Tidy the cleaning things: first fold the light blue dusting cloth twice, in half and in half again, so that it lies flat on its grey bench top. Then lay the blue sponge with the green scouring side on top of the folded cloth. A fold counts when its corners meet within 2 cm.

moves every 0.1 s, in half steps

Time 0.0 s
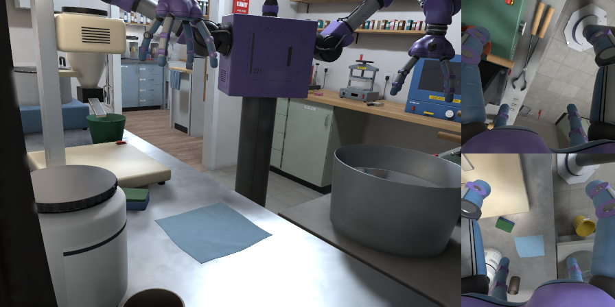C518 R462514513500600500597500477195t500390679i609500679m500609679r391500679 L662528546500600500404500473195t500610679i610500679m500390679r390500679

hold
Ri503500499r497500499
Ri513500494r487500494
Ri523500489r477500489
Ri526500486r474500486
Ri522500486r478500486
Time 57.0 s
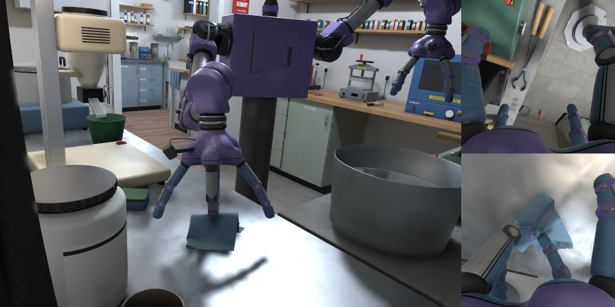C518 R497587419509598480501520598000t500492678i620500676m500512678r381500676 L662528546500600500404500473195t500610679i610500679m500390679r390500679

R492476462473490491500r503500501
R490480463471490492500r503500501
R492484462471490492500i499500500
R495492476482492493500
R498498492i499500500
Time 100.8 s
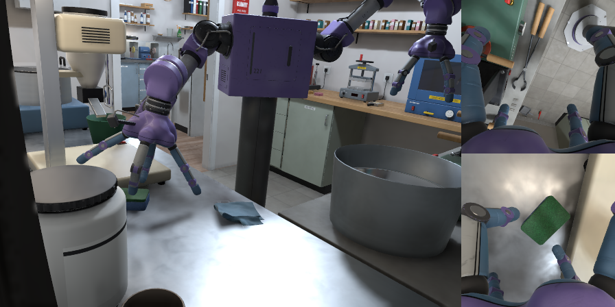C518 R448587452478596485495514599092t500444679i646500658m500556679r354500657 L662528546500600500404500473195t500610679i610500679m500390679r390500679

R492512498504500500500
R484524497510500497500
R480528497512502497500
R482528499512502497500
R482528499512500495500
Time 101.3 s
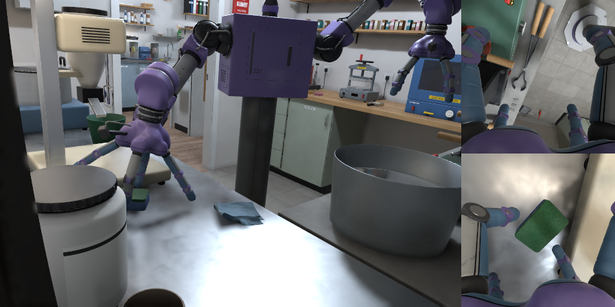C518 R445593452480598493496506600092t500444679i646500658m500556679r354500657 L662528546500600500404500473195t500610679i610500679m500390679r390500679

R482526497512500495500
R488514499
R498504500
hold
hold
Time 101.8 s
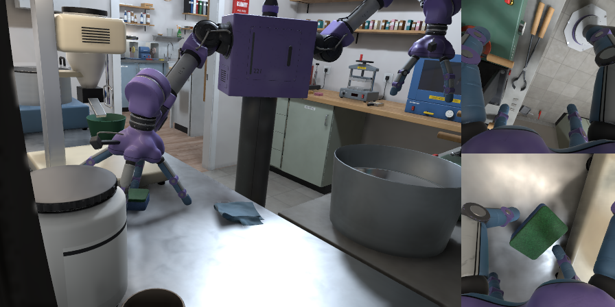C518 R442596452482598499496501600092t500444679i646500658m500556679r354500657 L662528546500600500404500473195t500610679i610500679m500390679r390500679

Rt500506500m500493500
Rt500512500m500487500
Rt500512500
Rt500512500m500487500
Rt500512500m500487500
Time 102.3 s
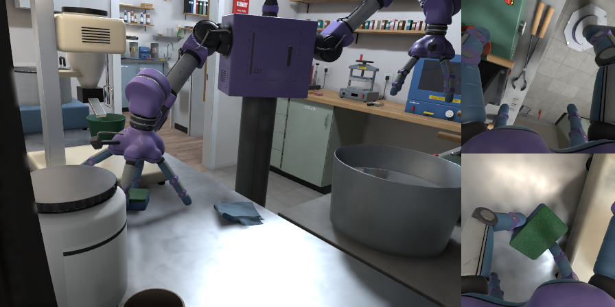C518 R443596452482598498496501600062t500459679i646500658m500541679r354500657 L662528546500600500404500473195t500610679i610500679m500390679r390500679

Rt500506500m500495499
Rt500504498i498500502m500493497r503500502
Rt500508497i493500506m500487495r507500506
Rt500509497i492500506m500486496r508500506
Ri492500506r508500506
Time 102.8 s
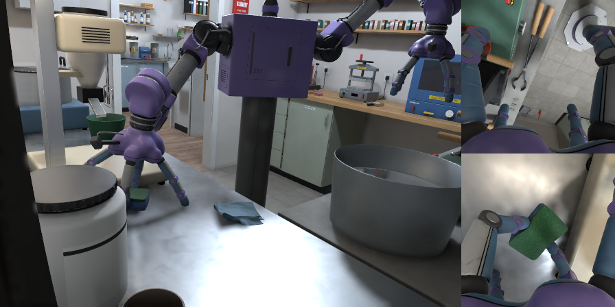C518 R443596452482598498496501600046t500466678i639500663m500532678r361500663 L662528546500600500404500473195t500610679i610500679m500390679r390500679

Ri492500506r508500506
Rt500505498i492500505m500492497r508500505
Rt500505498i492500505r508500505
R502496500i492500505r508500505
R510476501492500502500t500505498i492500505r508500505
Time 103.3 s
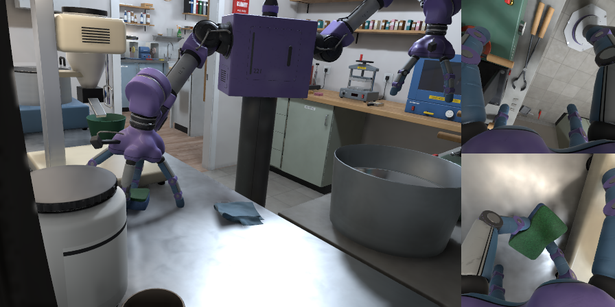C518 R443595452482598498497502600043t500467678i627500671m500530677r372500670 L662528546500600500404500473195t500610679i610500679m500390679r390500679

R522456503484498505500i492500505r508500505
R540452502482496505500i491500504r508500504
R556460495482496501500i493500504r508500504
R569470484486492497500i494500503m500493497r507500503
R577478476492488492500
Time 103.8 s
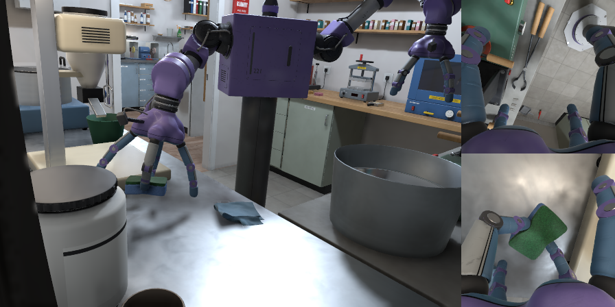C518 R457584450482597482491517598043t500468677i617500677m500530677r383500676 L662528546500600500404500473195t500610679i610500679m500390679r390500679

R582484469496486492500
R584488469496484494500
R587492477496484498500
R587494485498484500500
R584498495500486500500
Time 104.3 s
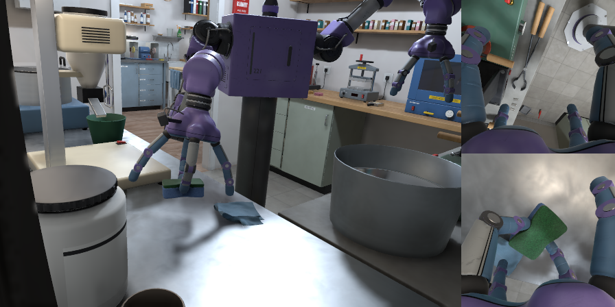C518 R480582444488597478478519596043t500468677i615500677m500530677r385500677 L662528546500600500404500473195t500610679i610500679m500390679r390500679

R578500504500488502500
R575502510500488502500
R575502510502488502500
R573504512502488504500
R573506512502490504500
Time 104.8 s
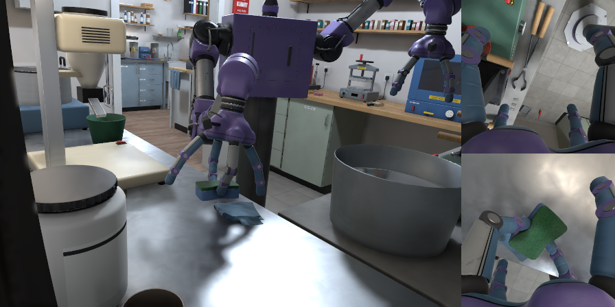C518 R500583446488597478467517593043t500468677i615500677m500530677r385500677 L662528546500600500404500473195t500610679i610500679m500390679r390500679

R573508516504490504500
R567508516504490502500
R541506510502494502500
R514502503
hold
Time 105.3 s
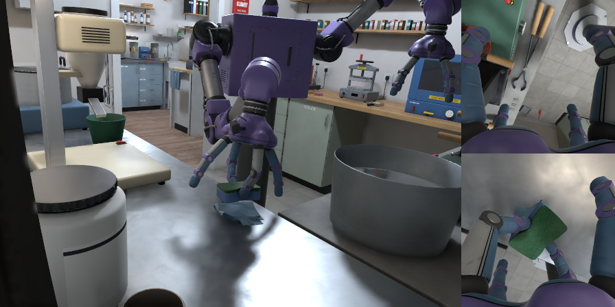C518 R511584449487597479462515591043t500468677i615500677m500530677r385500677 L662528546500600500404500473195t500610679i610500679m500390679r390500679

hold
R500512500504500500500
R500522500508500500500
R500528498510500501500
R500526498510500501500
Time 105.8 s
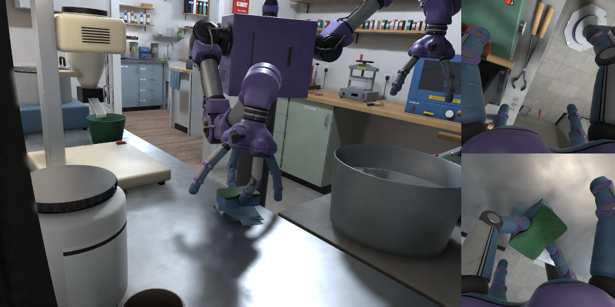C518 R511589449486598485462509592043t500468677i615500677m500530677r385500677 L662528546500600500404500473195t500610679i610500679m500390679r390500679

R500526498510500501500
R500524500508500502500
R500516500504500502500
hold
hold
hold
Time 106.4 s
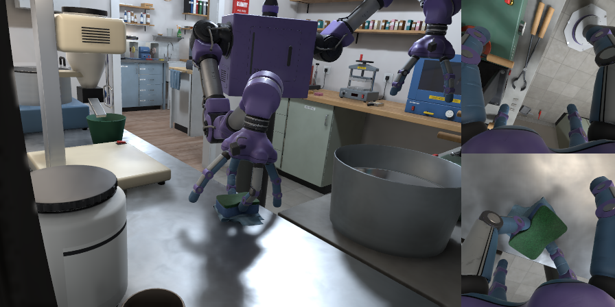C518 R511593449485598490462504592043t500468677i615500677m500530677r385500677 L662528546500600500404500473195t500610679i610500679m500390679r390500679

Rt500503499i503500498m500496498r497500499
Rt500494500i515500492m500506500r485500493
Rt500484501i524500485m500518501r481500490
Rt500483501i521500486m500520501r479500487
Rt500486501i516500489m500517501r484500489
Rt500494500m500508500r488500490
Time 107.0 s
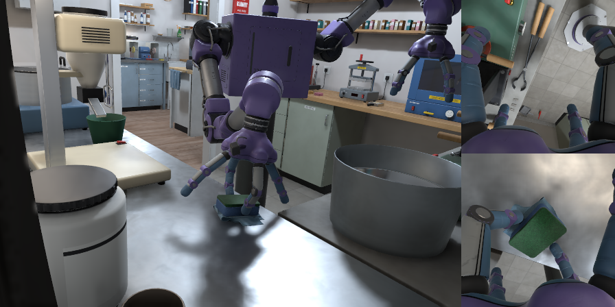C518 R511593449485598489462504592080t500449679i640500662m500549679r361500663 L662528546500600500404500473195t500610679i610500679m500390679r390500679

Ri506500495m500503500
Rt500501500r496500496
Rr497500497
Rr497500497
Ri503500497
Ri503500497r497500497
Ri503500497r497500497
